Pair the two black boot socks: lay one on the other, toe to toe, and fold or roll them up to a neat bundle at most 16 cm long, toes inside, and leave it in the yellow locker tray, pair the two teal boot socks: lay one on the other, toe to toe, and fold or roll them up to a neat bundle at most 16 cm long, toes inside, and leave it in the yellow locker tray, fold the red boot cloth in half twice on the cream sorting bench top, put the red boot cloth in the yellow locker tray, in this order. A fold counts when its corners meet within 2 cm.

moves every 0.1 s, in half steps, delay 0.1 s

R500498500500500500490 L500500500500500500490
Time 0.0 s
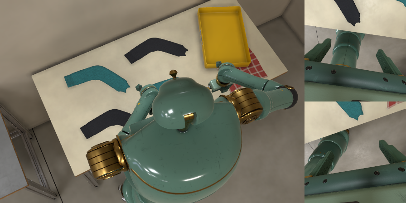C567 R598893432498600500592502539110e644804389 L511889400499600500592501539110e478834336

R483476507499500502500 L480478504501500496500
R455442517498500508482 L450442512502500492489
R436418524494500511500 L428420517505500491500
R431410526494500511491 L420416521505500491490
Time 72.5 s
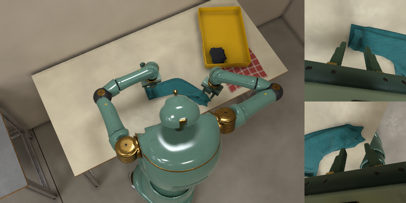C567 R597947449492599492582502443044e667885429 L513948460499600500594501534044e453891421

hold
R498500499
hold
R498500499
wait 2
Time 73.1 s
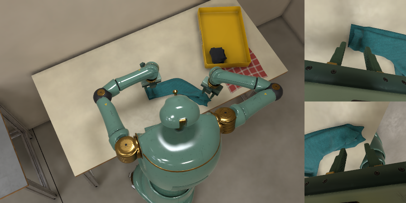C567 R596947449492599492582502443044e667885430 L513948460499600500594501534044e453891421

R495536503501500503506 L462492480500500500503e464502480
R490572505505500506504 L424484461500500500497e427498458
R487580507505500506500 L406480452
R490568505505500504500 L404480451498500499497
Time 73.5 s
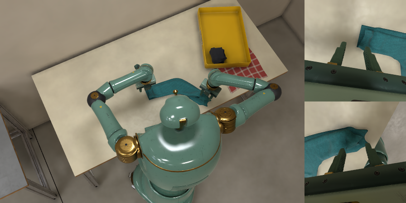C567 R595957450490599493582505443048e666887430 L503946455499600501594501534041e445891417

R497552503 L406480452
R500534500 L405480449
R500516500 L405480449499502502500
R500506500500500500490 L407482450e438494418
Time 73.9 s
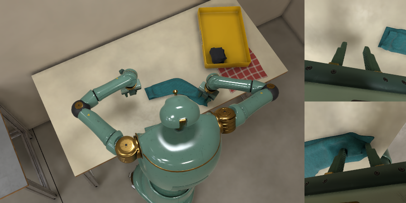C567 R594966451489599495582507443048e665891431 L483942445499600501594500533040e428888403

R494508505499502502490 L408482452
R489508507499502502490 L408482452498500499496
R485508508500500500490 L408482452
R484508510500500500490 L406484452
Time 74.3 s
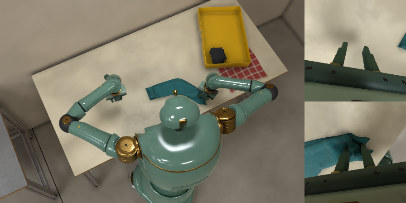C567 R593966452488599495582507443028e664892432 L464938434500600501595500533036e416886384

R484508510500500500490 L406482452499502502500
R487508508500500500491 L406480452
R492508506500500500491 L408480454
R493502502498498499495 L408480454497500501497
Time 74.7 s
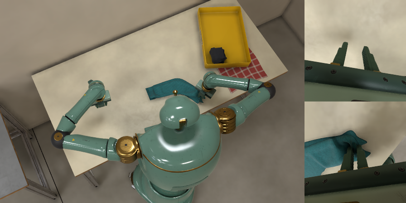C567 R590966454488599496582508443010e662894435 L444934424499600501595500532036e409883364

R477476505499492497495 L408480452
R455444509501484496500 L414480454
R439430512503476497500 L443488469
R432434516503472497500
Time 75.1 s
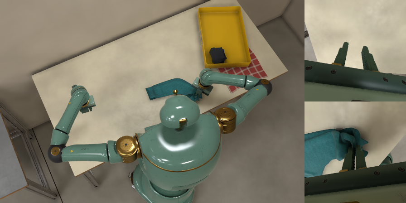C567 R583959455490599495586506450005e658894439 L426930415499600501595501532033e408880347

R425446518503470497500
R418458520504468495500 L502500501
R412472519506464495500
R410486518505464497500
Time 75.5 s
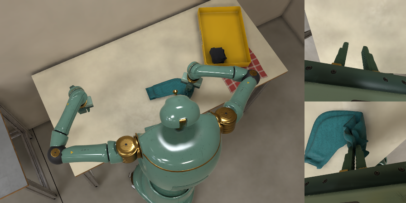C567 R567948460494600496595504471005e643893452 L425930415499600500595501532033e408879345

R412504519505464497500
R414518521507464498500
R419536518506466500500
R424552516506470500500
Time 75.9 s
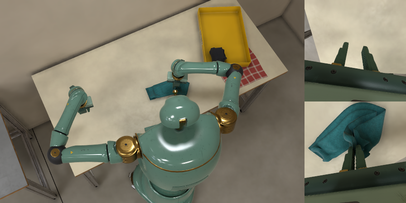C567 R549950464497600498600503497005e623895461 L425930415499600500595501532033e408879345

R431566514506474500500
R441570513504478499515
R466546508504486501510
hold
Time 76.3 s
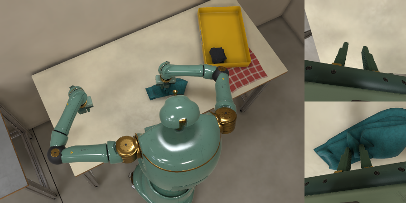C567 R535963467499600500599501515020e607904462 L425930415499600500595501532033e408879345

R502502501
R503502499502500501516
R500502500500500500500
hold
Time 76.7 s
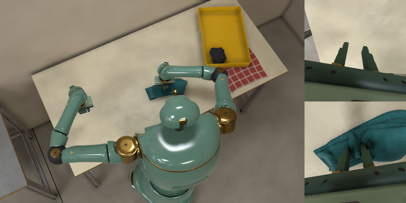C567 R534964467499600501599501516031e606906461 L425930415499600500595501532033e408879345

hold
R501494498
R491468495500498500500
R479442493500496500506
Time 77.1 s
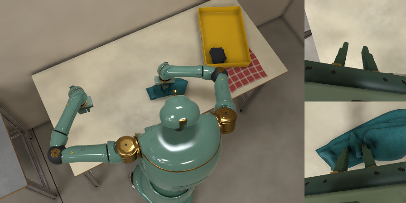C567 R534963467499600501599501516031e606905461 L425930415499600500595501532033e408879345

R462436488500490500500
R448446484500484500511
R434460477500478500500
R431470474500476500500
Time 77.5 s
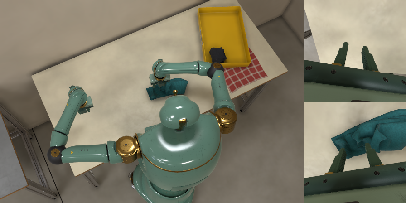C567 R525951465498600501597501525046e598898464 L425930415499600500595501532033e408879345

R454484481500484500500
hold
R500498500499498502500
hold
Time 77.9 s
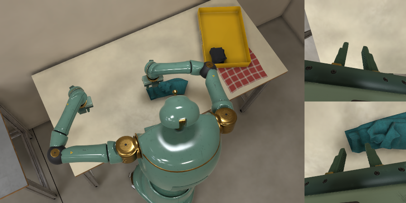C567 R517948462499600501594501534046e588895464 L425930415499600500595501532033e408879345

hold
R501500498
hold
hold
R500536494501500496500e492530491
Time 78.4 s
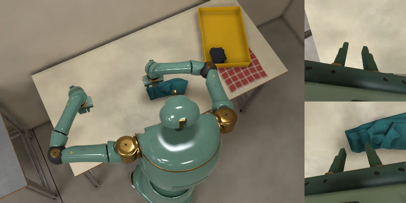C567 R517948462498600500594502535046e589895464 L425930415499600500595501532033e408879345

R497572489502500494505
R498584487502500494500
R499570489504500495497
R500552492
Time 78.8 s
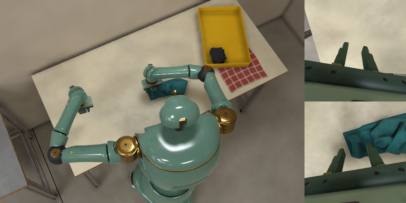C567 R517959460501600501594498535051e587903461 L425930415499600500595501532033e408879345

R500532494
R501516498
R503506499500500500486
R508506500
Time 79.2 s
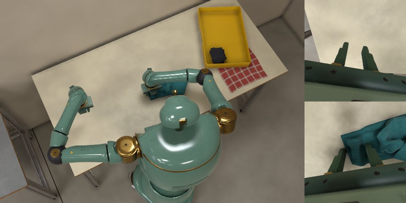C567 R517967459503600503594496534049e586907459 L425930415499600500595501532033e408879345

R512506502500500500487
R517506505
R517506505499500502490
R519506506497500501490
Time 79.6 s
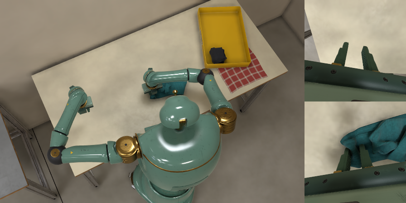C567 R519967460503600503594496535022e587907460 L425930414499600500595501532033e408879345

R517508505498500499494
R513508504500500500494
hold
hold
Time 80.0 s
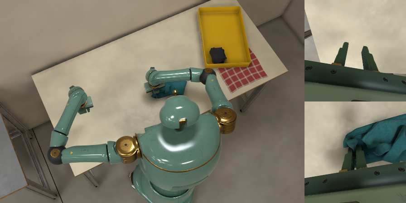C567 R521966461503600503594497535006e590907460 L425930414499600500595501532033e408879345

hold
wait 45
R508502500
R522476505496502505500
R537448510494504513490
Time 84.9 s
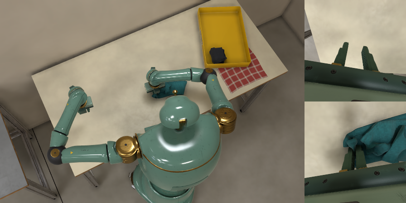C567 R522966461502600502594497535006e591907460 L425930415499600500595501532033e408879345

R550432514492506518500
R557436514493506523500e596486503
R562446515492508525500e606498489
R569460520490508526500
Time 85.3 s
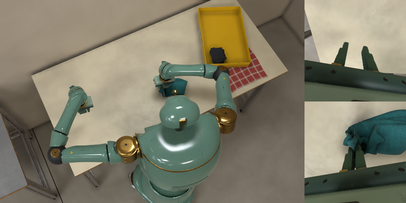C567 R533953464487599498594513531005e607903462 L425930415499600500595501532033e408879345

R573476521488508530500 L501500498500502500500
R576492520490508531500 L501500498
R574510519492508531500 L500498500500500500500
R570528518493508529500
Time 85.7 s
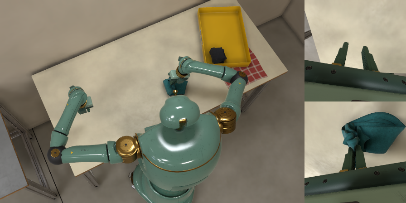C567 R548949468466594493591534523005e631904455 L425930414499600500595501531033e408879345

R564546518494508525500
R554554515495506522514
R531536508498504514509
R511512504 L501500498
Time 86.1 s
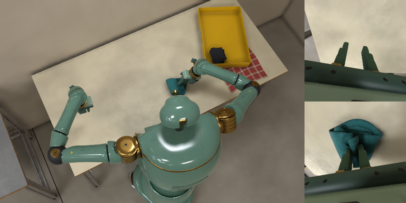C567 R560959471450586491584551517019e648908443 L425930415499600500595501531033e408879345

R500500500
R498500499500500500514
hold
hold
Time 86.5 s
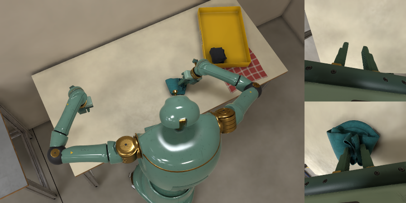C567 R561960472449586491584552517028e650908441 L425930414499600500595501531033e408879345

hold
hold
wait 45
R503494499501500498504
R510466501501500496500
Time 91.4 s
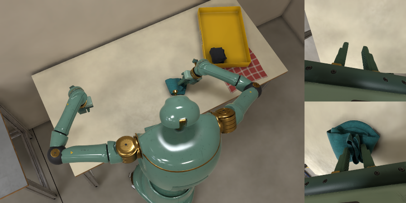C567 R561960472449586491584552517028e650908441 L425930414499600500595501531033e408879345

R516440503500502492521
R508442500503506484500
R492460498503508476521
R480476496503508470500 L500500500
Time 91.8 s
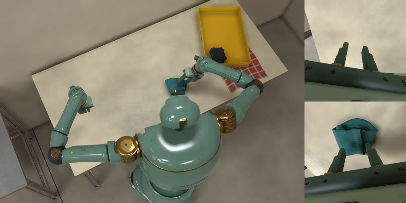C567 R562949472456590494589544515063e650903443 L425930414499600500595501531033e408879345

R476482497504510466520
R475484494504510466500
R475482494504510466520
R477482495503512465500
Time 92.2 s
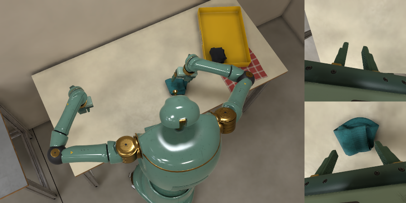C567 R557945471479598499597521510104e639899453 L425930415499600500595501531033e408879345

R478484495502512467500
R486490498502506480500
R494494498500502492500
hold
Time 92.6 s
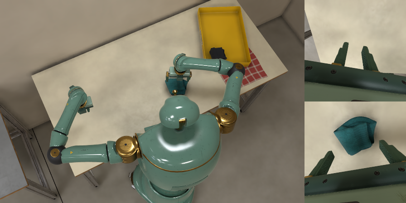C567 R553943470498600501600502504110e625893461 L425930415499600500595501531033e408879345

hold
R502534492
R504568487
R506574489e505554485
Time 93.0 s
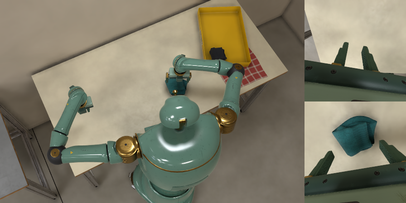C567 R554947469499600501600501503110e625894461 L425930415499600500595501531033e408879345

R504560495
R501550496
R501546496
R501544498
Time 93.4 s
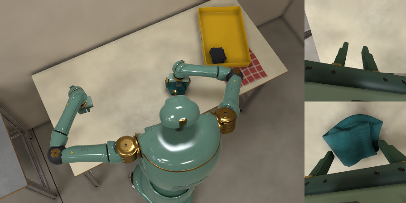C567 R554960468498600501600502503110e625903458 L425930415499600500595501531033e408879345

R500540500
R500524500
R501510498
R503508499500500500490
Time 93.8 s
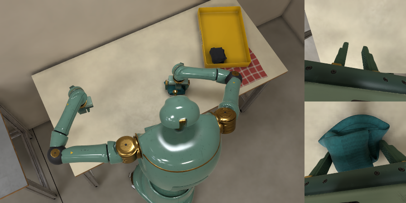C567 R554966468498600501600502504110e625907457 L425930414499600500595501531033e408879345

R503506499500500500490
R503506499499500497490
R503506499499500497490
R503506499500500500490
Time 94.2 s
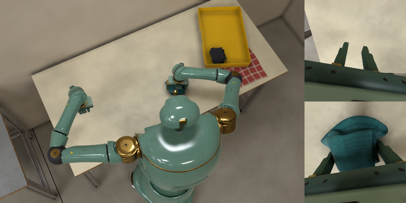C567 R554966468498600501600502504091e625907457 L425930414499600500595501531033e408879345

hold
R503506499499500497497
hold
R503506499498500499490
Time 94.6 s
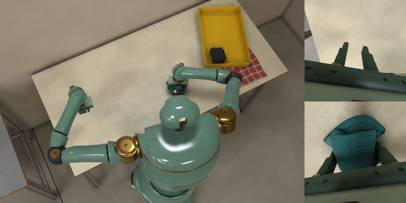C567 R554966468498600502600502504084e625908457 L425930414499600500595501531033e408879345

R503506499498500499490
R503506499500500500490
R503506499501500498490
R503506499499500497496
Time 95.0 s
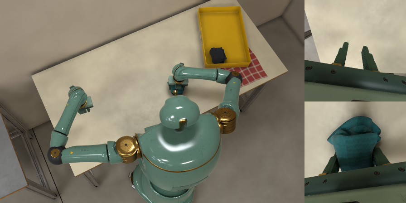C567 R554966468497600502600503504065e625908457 L425930414499600500595501531033e408879345

hold
R503506499498500499490
R503506499500502500490
R503506499500502500490
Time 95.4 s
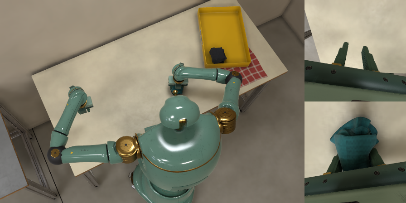C567 R554966468498600502600502504052e625907457 L425930414499600500595501531033e408879345

R503506499499500497490
R503506499499500497494
hold
R503506499498500499500
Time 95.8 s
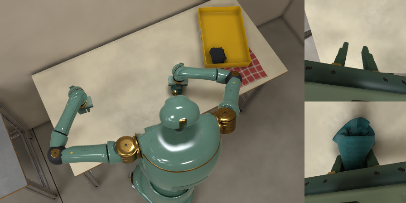C567 R554966468498600502600502504039e625907457 L425930414499600500595501531033e408879345

hold
R503500499
R503464499
R501424498
R501400498
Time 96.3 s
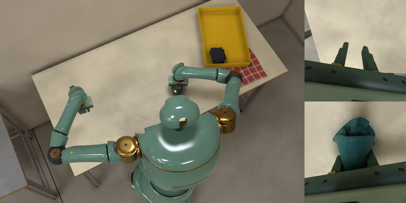C567 R554964468498600501600502504038e625906457 L425930415499600500595501531033e408879345

R501396498
R500396500e499438516
R500404500
R500438500
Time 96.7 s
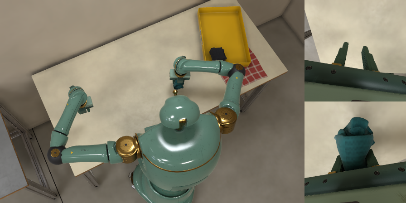C567 R554943468498600501600502504038e626893461 L425930415499600500595501531033e408879345

hold
R501496498
hold
hold
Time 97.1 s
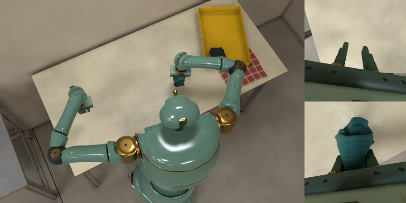C567 R554935468498600501600502504038e625888462 L425930415499600500595501531033e408879345

hold
R538498525502500501500
R579498550
R597500558504500501500
R595500557504500499500
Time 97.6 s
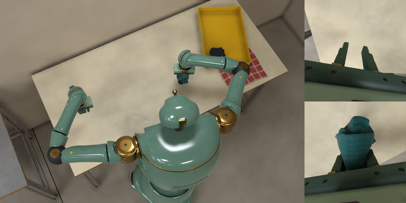C567 R562935473498600502600502504038e632887460 L425930415499600500595501531033e408879345

R593500557504500499500
R593498559504500499500e556506463
R593498557
R593498557504500499500
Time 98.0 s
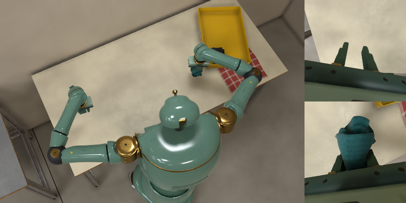C567 R582935485498600505600502504038e646888452 L425930415499600500595501531033e408879345

R591498556
R591500556504502499500
R591498556504502499500
R591498556504500499500
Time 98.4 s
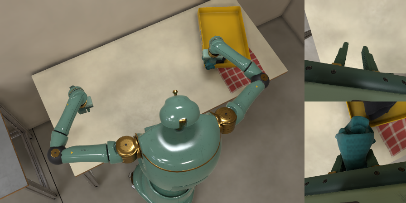C567 R602935497497600507600502504038e654888445 L425930415499600500595501531033e408879345

R591496556504500499500
R591498556504500499500
R591498556505500497500
R589500555504500499500
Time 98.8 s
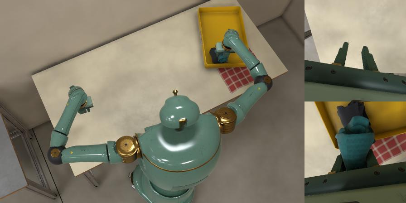C567 R621934509497600509600502504038e657887443 L425930415499600500595501531033e408879345

R587500557506500500500
R583506556
R569522547
R552542535504502499500
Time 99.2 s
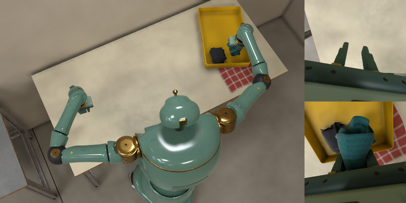C567 R640935521497599511600502504038e654888445 L425930415499600500595501531033e408879345

R531568522
R513588512
R503594505
R499588502
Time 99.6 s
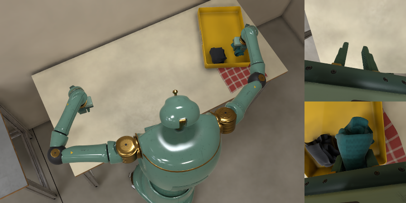C567 R648948526497599513600503504038e650893448 L425930415499600500595501531033e408879345

R497570501
R496550499503500499520
R496526499
hold
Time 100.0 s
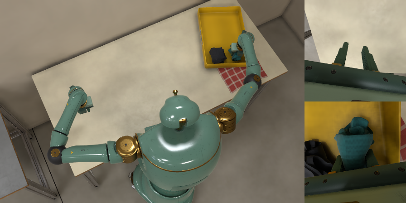C567 R648964526498599513600502504043e647899448 L425930415499600500595501531033e408879345

R500500500500500500500
R500500500500500500521
hold
R500500500500500500520
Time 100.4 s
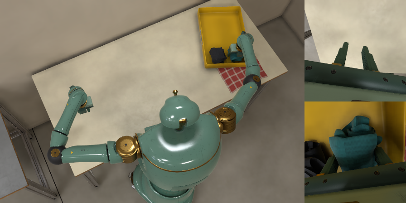C567 R648965526498599513600502504079e647899448 L425930415499600500595501531033e408879345

R501498498
R501492498
R500464500
R498432499
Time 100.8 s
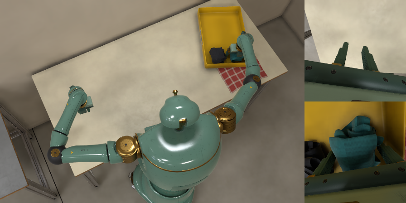C567 R648965526498599513600502504099e647899448 L425930415499600500595501531033e408879345

R499416497
R503414499
R502414501
R500420500
